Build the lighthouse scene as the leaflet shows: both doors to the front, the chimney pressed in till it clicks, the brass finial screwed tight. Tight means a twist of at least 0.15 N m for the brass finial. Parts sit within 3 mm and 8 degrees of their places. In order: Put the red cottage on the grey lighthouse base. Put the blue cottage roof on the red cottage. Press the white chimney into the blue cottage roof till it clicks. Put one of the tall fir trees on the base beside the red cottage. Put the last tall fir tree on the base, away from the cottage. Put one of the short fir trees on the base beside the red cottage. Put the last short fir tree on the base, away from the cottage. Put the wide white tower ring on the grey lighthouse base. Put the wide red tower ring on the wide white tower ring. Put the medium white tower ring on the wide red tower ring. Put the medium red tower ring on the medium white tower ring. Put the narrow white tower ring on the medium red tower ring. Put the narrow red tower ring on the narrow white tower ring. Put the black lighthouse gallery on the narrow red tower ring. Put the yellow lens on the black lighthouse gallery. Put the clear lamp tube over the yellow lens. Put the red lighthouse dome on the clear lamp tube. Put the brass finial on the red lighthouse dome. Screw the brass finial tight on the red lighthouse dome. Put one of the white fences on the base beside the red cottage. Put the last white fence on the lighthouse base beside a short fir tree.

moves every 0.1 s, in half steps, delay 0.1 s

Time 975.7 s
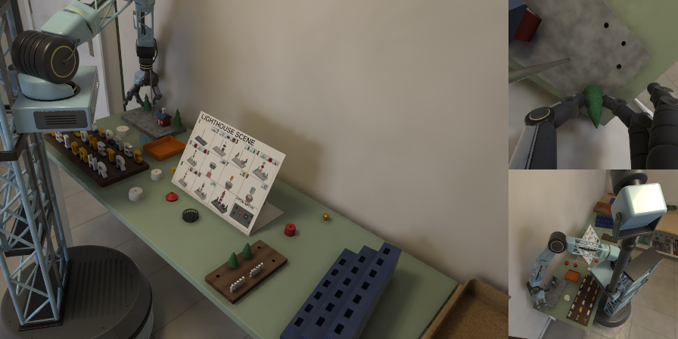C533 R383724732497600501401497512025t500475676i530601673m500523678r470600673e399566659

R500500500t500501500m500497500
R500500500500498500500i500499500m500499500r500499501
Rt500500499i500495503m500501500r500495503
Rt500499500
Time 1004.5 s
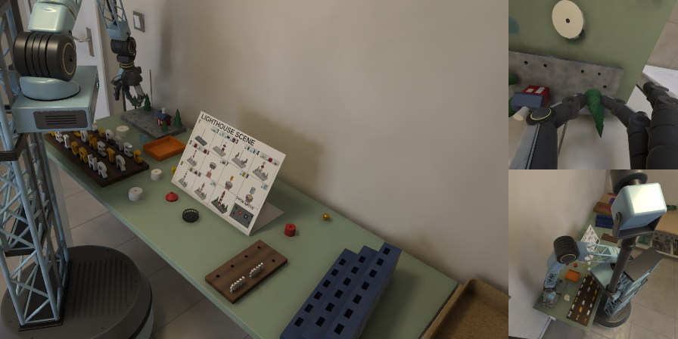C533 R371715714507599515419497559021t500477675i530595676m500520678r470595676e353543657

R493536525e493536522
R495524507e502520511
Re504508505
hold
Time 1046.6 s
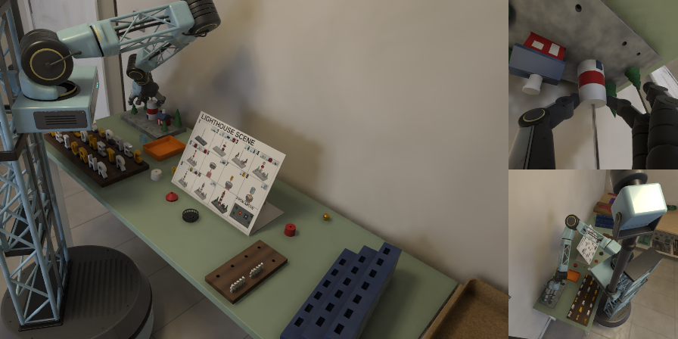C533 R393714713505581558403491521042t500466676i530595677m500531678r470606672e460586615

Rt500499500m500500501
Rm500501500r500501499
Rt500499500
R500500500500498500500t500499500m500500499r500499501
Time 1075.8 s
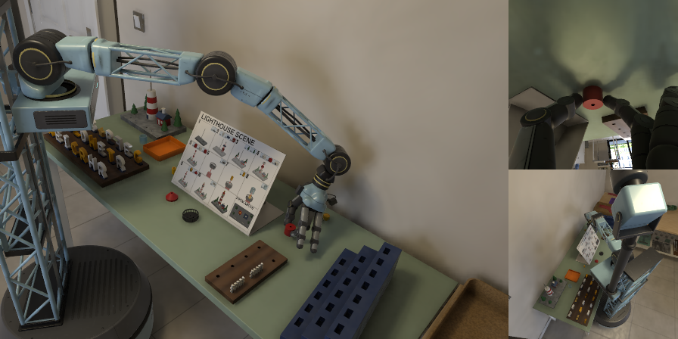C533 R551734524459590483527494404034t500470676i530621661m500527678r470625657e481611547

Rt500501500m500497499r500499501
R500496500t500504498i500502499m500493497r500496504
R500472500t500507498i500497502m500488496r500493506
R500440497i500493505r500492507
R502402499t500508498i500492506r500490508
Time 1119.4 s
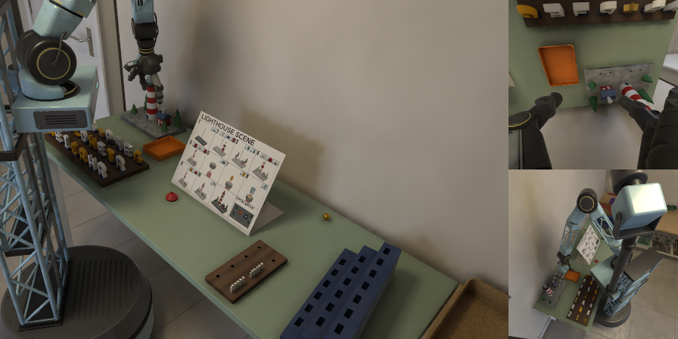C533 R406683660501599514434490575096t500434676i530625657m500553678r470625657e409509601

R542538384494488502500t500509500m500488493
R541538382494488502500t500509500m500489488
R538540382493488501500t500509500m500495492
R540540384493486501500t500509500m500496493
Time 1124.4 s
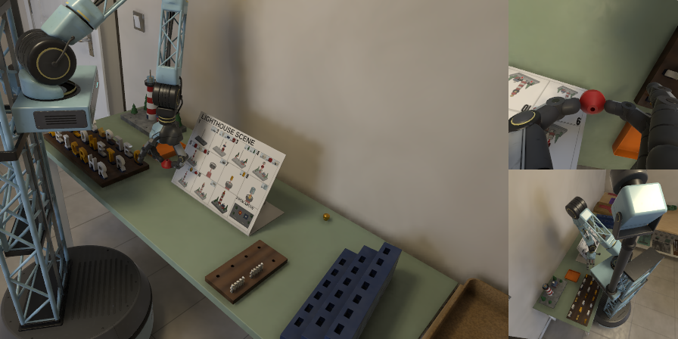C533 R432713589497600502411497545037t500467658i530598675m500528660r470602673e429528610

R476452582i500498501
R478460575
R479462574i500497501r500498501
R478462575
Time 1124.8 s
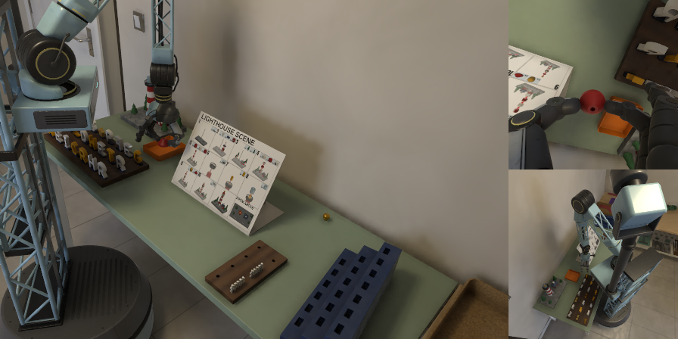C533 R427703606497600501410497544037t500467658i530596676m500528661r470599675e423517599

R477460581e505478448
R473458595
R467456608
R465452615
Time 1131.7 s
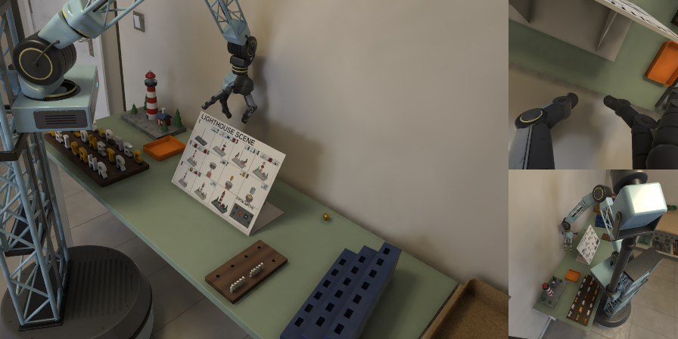C533 R501682620498600501409497542042t500462676i530624658m500527677r470624657e453532554

R598512423500500497500i500501499
R595514420502500496500t500501500
R594514416503500495500t500502499i500499500m500496499r500498501
R591518413506500495500t500501500i500501499m500501500r500500499
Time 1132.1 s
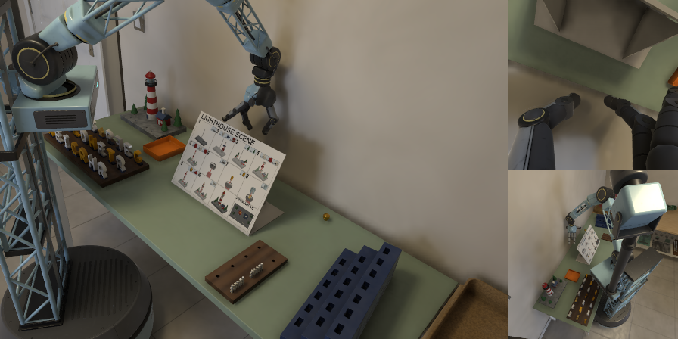C533 R521685604499600503409498541041t500465676i530623659m500529678r470624658e459540542

R587522411506502495500m500499500r500501499
R587524408506502495500t500504499i500502498m500496499r500498502
R587524408t500506499i500496503m500492498r500494505e520556438
R587526408503502495500t500501501i500503497m500502501r500501500
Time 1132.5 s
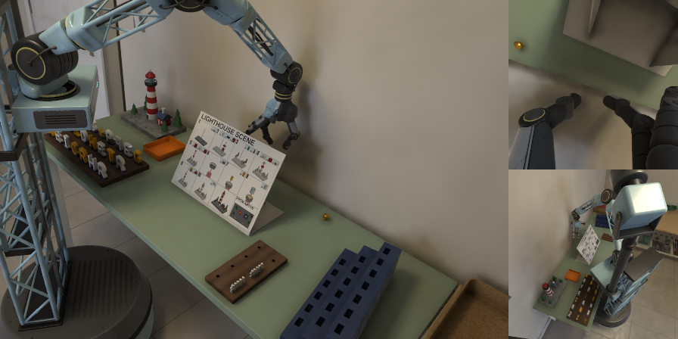C533 R540690585501600507409498542034t500468675i530619662m500525677r470622659e463551529

R587532408t500500501i500505496
R587538414t500498501i500505496
R587546420499502498500i500505496
R585554421497502500500i500503497
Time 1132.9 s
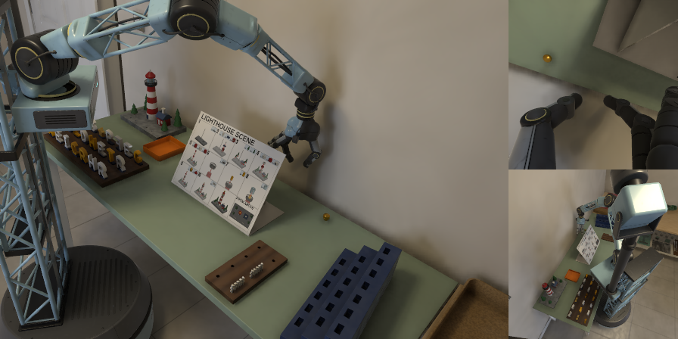C533 R559697567502600508410499543038t500468676i530622659m500529678r470624657e469567521

R582562424494502500500
R578570425492502499500i500503497
R572574430492502499500i500504496
R561572445493502501500
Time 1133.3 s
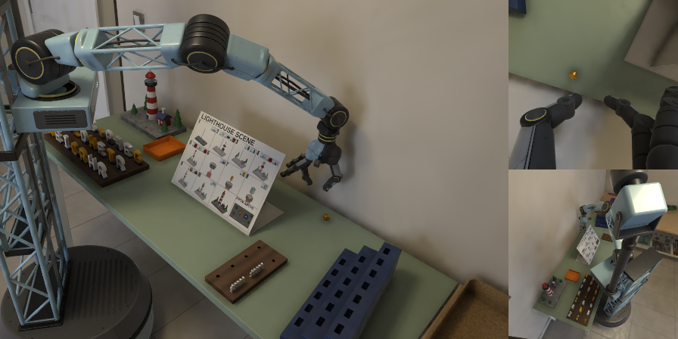C533 R576711551500600504410499544038t500468676i530622660m500529678r470625657e476590523

R548568458493502501500
R530558479
R515544493i500503497
R504524502497500497500
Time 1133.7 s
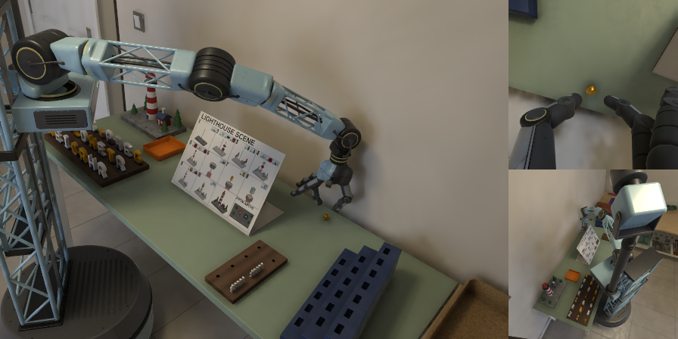C533 R583723545499600501410498545038t500468676i530622660m500529678r470625657e479606528

hold
hold
hold
R503512500i500503497
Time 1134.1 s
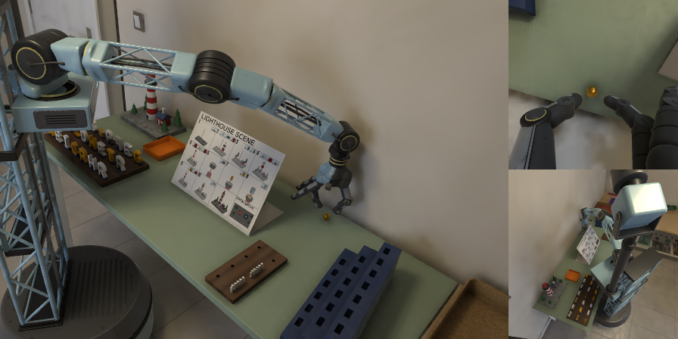C533 R583725545500600500410500544038t500468676i530621660m500529678r470625657e479608530

R504524499
R503534500
R503534500t500502500i500505496m500498500
R501530502m500497499
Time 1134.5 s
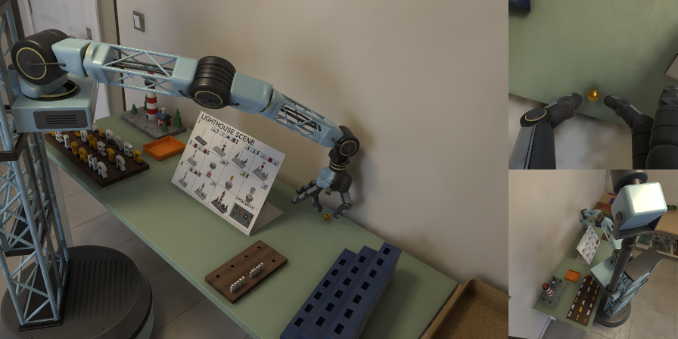C533 R584731545500600501410500544038t500468676i530620661m500529678r470625657e479615532

R500524503t500505499i500502498m500493498r500496503
R500514500t500503500i500502498m500497500r500501500
R500506500t500505500m500497501r500501499
R500502500t500504500m500497501
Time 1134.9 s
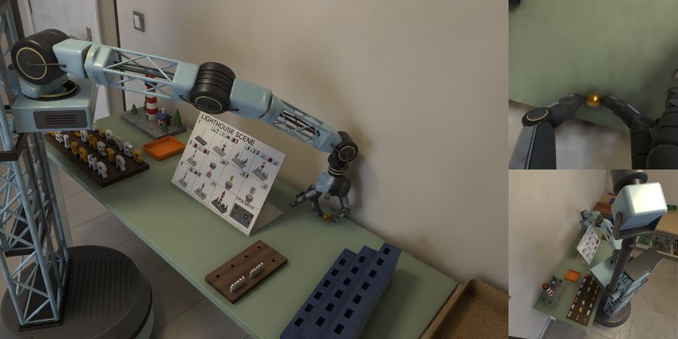C533 R584734545500600500410500544030t500472676i530624657m500525678r470624658e479618533

Rt500505500m500496500
Rt500505500m500495500
Rt500504500m500495500
Rt500505500m500499500
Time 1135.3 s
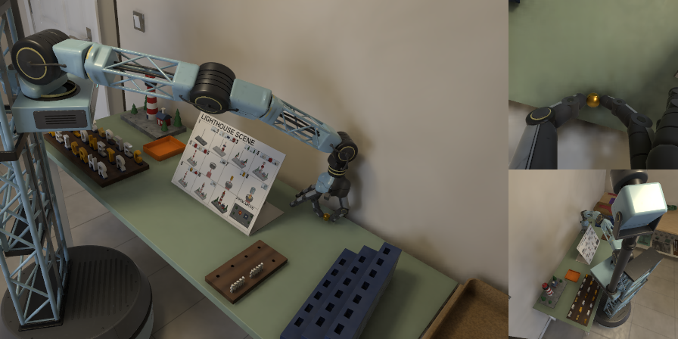C533 R584734545500600500410500544021t500477676i530625657m500521678r470625657e479618533

Rt500502499i500499501m500496498r500499501
R500496500t500504498i500495505m500491496r500494505
R498474501t500506497i500493506m500487495r500493506
R498444504i500493506r500492506
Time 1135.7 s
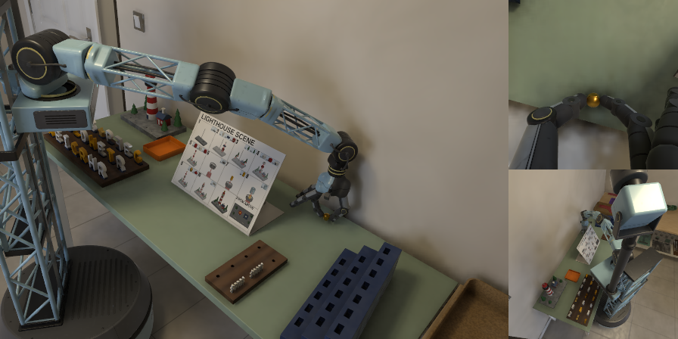C533 R584733545500600500410500545020t500477675i530621660m500520677r470620661e479616532

R491408511t500507498i500492506r500492506
R482388519502498499500i500492506r500492506e489390462
R468380530504498499500i500492506r500492505e480380456
R454386542506498500500i500492505r500492505e472380461
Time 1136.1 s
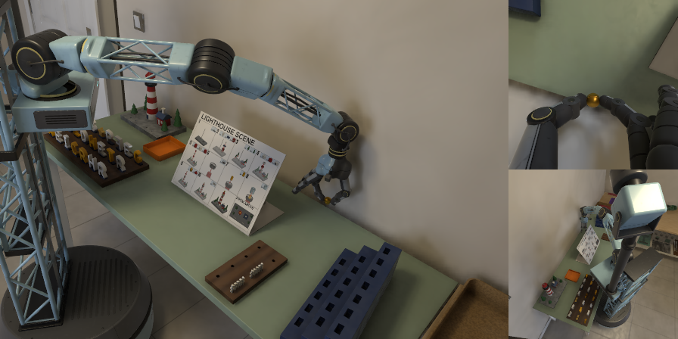C533 R580712549502600501410501544019t500477675i530612667m500520677r470611667e477594525

R444392554506498500500i500492505r500492505e464378468
R433398560507496499500r500492505
R427410566509496498500i500494503r500492505
R421422571507496499500r500492504
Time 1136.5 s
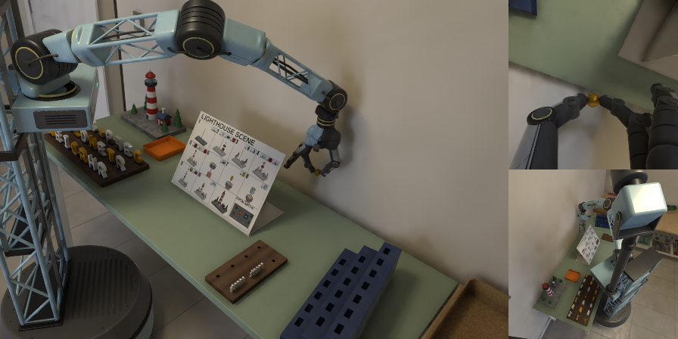C533 R567691561504600505409502542019t500478676i530604672m500520677r470601673e469568519

R415432579508494501500i500496502
R412436582510494499500i500495502
R409444579510494499500r500498501
R409452581510492499500
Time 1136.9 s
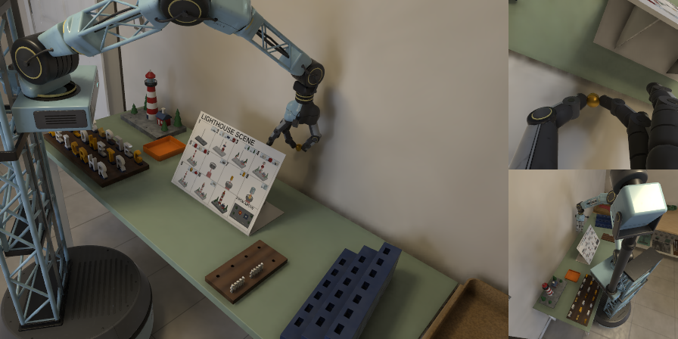C533 R548677577506599511408501539019t500478676i530597675m500520677r470596676e460548519

R412458584507490499500i500497501m500489497
R410460583507490499500
R412464584508490501500
R412468584506486500500e474462512
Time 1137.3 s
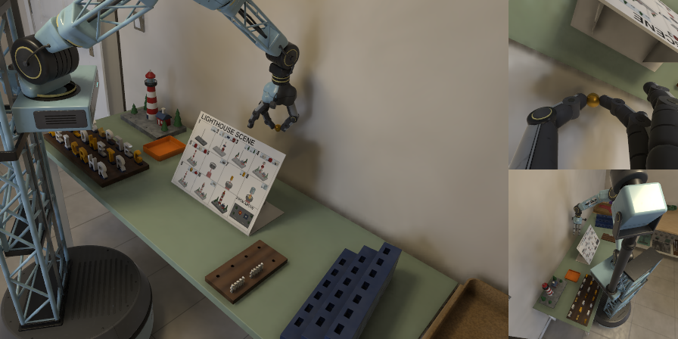C533 R529669594507598516405501532019t500477676i530595676m500520678r470595676e452535522

R414470590504482502500e479468521
R414472596501476502500e486472533
R414482596494464502500
R417492593490454504500
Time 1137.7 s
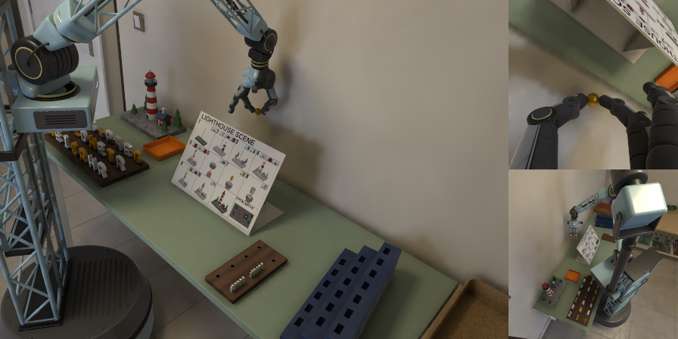C533 R511664613504599517401501515019t500477676i530594676m500520678r470595676e448528529

R415498592490450504500
R410496589491452502500
R405494585494458500500
R403490587497462500500
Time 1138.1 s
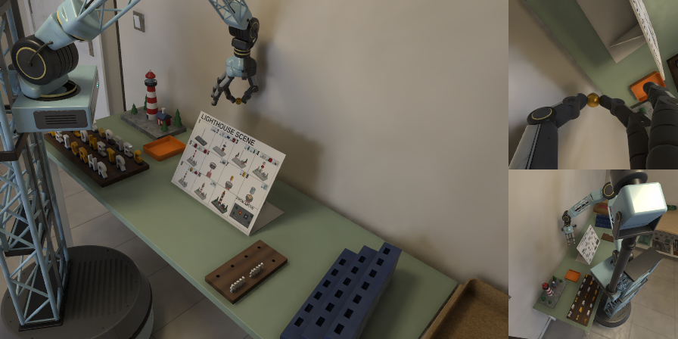C533 R492663631499599511402501480019t500477676i530594676m500520678r470595676e449527541

R403488584498466501500
R402486582498468501500
R403488581500468500500
R405488582500468500500
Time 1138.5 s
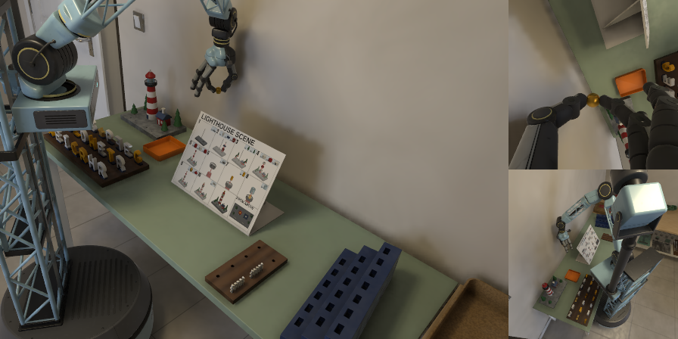C533 R471661648497600509410501457019t500477676i530594676m500520678r470595676e447525552

R406486581498468501500
R403484581498468501500
R403484584499468498500e498506562
R403482587497466497500
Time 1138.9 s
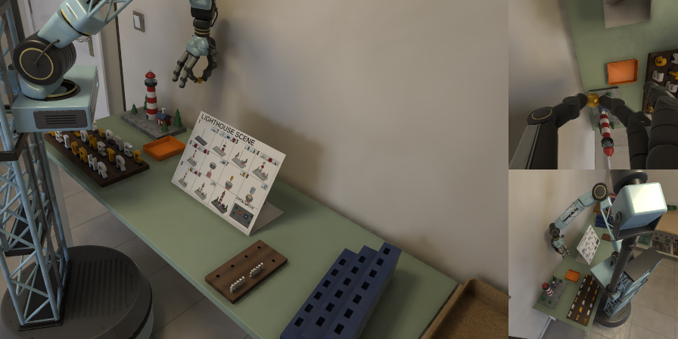C533 R451658665496600506422501437019t500477676i530594676m500520678r470595676e446525565

R404482588496466498500
R403484587496468498500
R403488587497470497500
R400492586500470497500
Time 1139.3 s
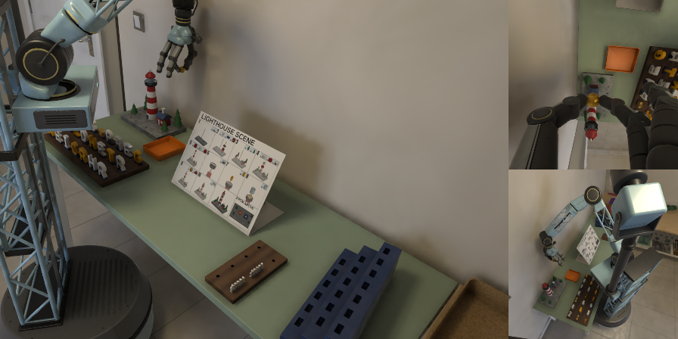C533 R430655683497600502439500421019t500477676i530594676m500520678r470595676e443527583

R400498586500470497500
R400504584497470497500
R402510582500472497500
R406518578500472497500
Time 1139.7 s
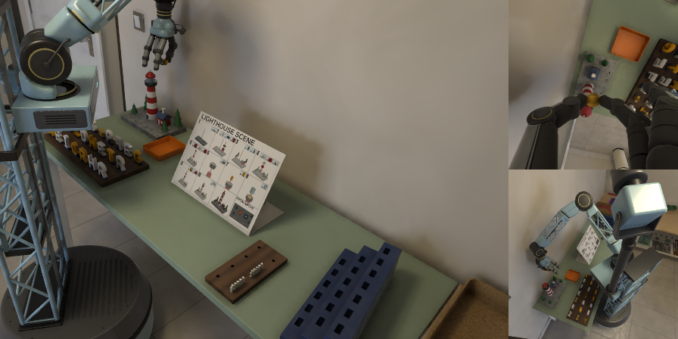C533 R409655701498600501458500409019t500477676i530594676m500520678r470595676e438532603

R419526568500476497500
R433534558502482499500e485542574
R457536539502488499500
R479532518
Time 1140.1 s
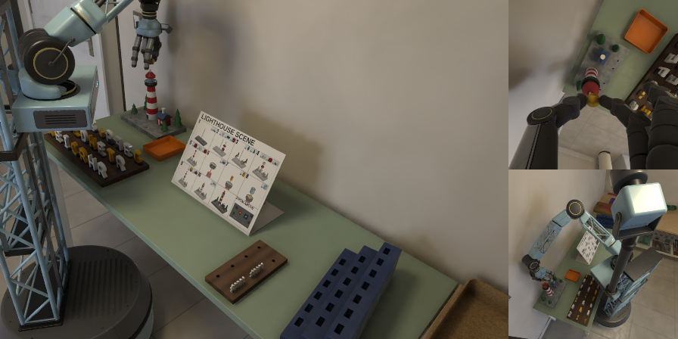C533 R395662713500600500471500404019t500477676i530594676m500520678r470595676e434540618

R494518505
hold
hold
hold
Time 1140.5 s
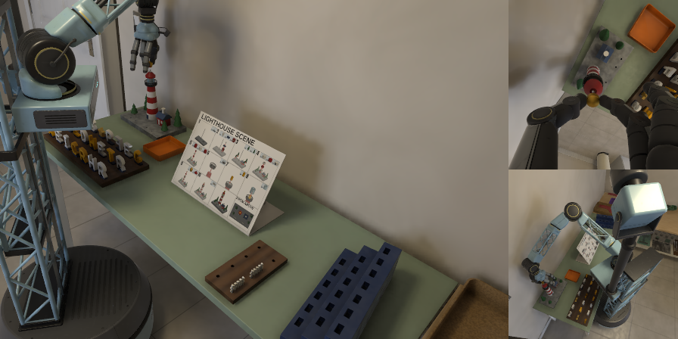C533 R394665714500600500472500404019t500477676i530594676m500520678r470595676e434541620

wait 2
R499502498
R499506498
R500510500
R500512500
